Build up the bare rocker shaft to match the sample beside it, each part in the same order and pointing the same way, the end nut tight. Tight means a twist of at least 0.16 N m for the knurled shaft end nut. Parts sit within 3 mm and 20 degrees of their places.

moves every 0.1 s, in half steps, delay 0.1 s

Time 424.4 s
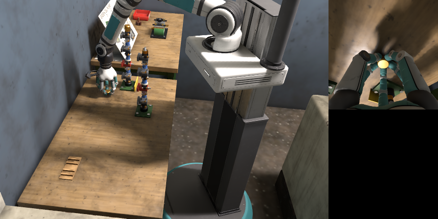C536 R434734593500600500541500591024t500480647i519494646m513516646r488517647l481494647e484586568

R502486499
R503472496
R504458494
R503444485500492500500
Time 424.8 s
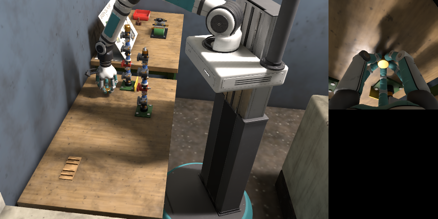C536 R434730593500600500541500591024t500480647i519494646m512517646r488517647l481494647e484583567

R505434475500478500500t500510495i490504495m493492495r509488493l513503494
R508430467500460500500t500511494i488505494m492490494r510487492l515504492
R511432463500442500500t500512494i487505493m491489493r510485491l516504492
R511432465500428500500t500512494
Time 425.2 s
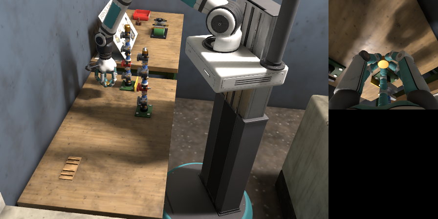C536 R435716587500600500519500598024t500481647i519494646m513517646r489517647l481494647e487571563

R514434466499418498500
R516434465499414498500
R518432464500412500500
R518430464500412500500
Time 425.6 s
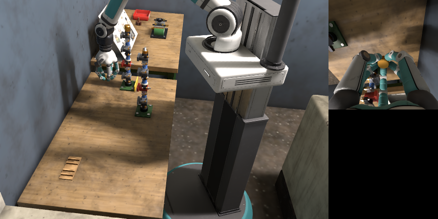C536 R438702580500600500458500591024t500481647i519494646m513517646r489517647l481494647e491557558

R519432466499412498500
R519432468499412498500
R522432469500410500500
R522432469500410500500
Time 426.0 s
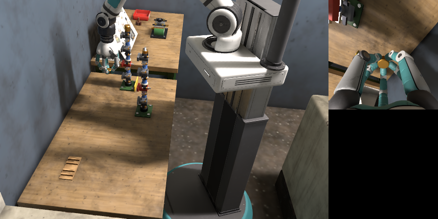C536 R442687572500600500411500545024t500481647i519494646m513517646r489517647l481494647e499545551

R523434466500412500500
R525434465499412498500
R528436468499412498500i488505493m490490493r511485490l516504491
R530438471500412500500
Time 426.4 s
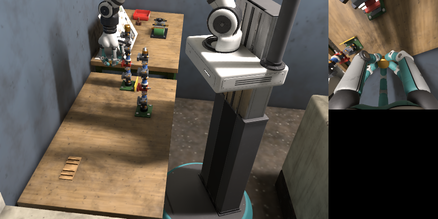C536 R447673565500600500402500479024t500481647i519494646m513517646r489517647l481494647e509534545

R532438470500412500500
R536438470500412500500
R540440473500412500500
R544442476501410497500
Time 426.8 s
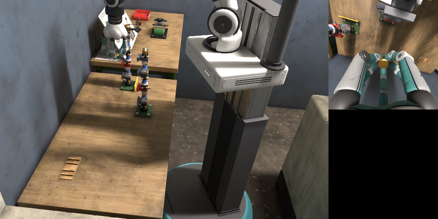C536 R454660559499600500436499423024t500481647i519495646m512517646r489517647l481494647e521525539

R547444478501410497500
R556446483500412500500t501512493i488504494
R561450487500412500500
R563456491499412498500
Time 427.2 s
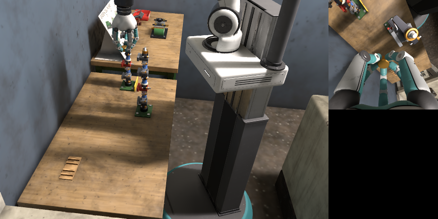C536 R465648554499600500498500400024t500481646i519495646m512517646r489517647l481494647e536518534

R567466495499412498500
R566478502500416500500
R562492511500422500500
R549502518499436498500
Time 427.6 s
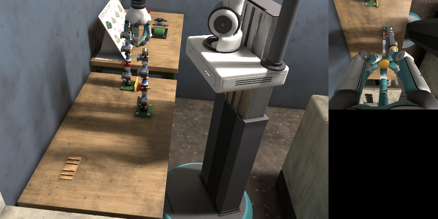C536 R479642553499600500559501419024t500481646i519495646m512517646r489517647l481494647e553515530

R533508517499454498500
R518508513502470499500
R509504509502484499500t501512493i489504494m490491493r512485489
Rt501512493
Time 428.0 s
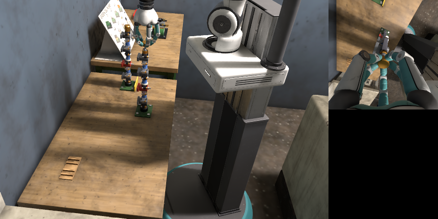C536 R486643556500600500581500442024t500481646i519495646m512517646r489517647l481494646e558515529

R501500502t501512494
hold
hold
hold
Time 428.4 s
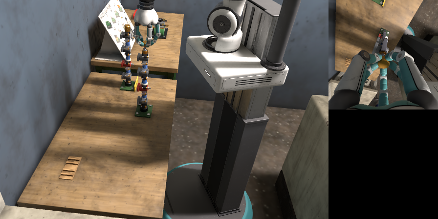C536 R486644557500600500582500442024t500481646i519495646m513517646r489517647l481494646e558515529

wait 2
R499500503
Rt501512494
Rt501512494
Rt501512494
Rt501512494
R500500500t501512494l515504492
R500504500t501512494
